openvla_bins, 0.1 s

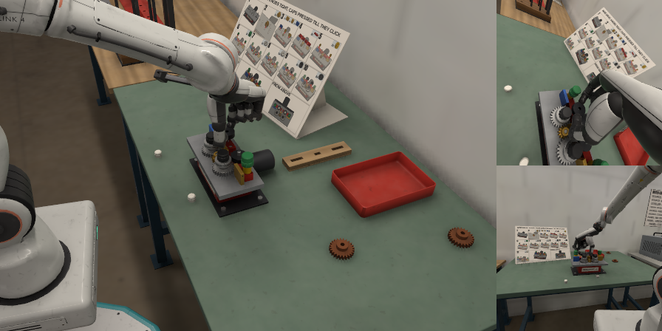R -45 -69 1110, 0 77 64, 32 -60 73, 17, tips 24 38 155, 25 90 156, 9 64 89, -14 61 79, -31 59 72. Base. Camera 755, 0 -77 -64

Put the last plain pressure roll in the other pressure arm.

128 129 129 128 128 128 4 128 128 128 128 128 128 128 128 128 128 128 128 128 128 128 128 128 128
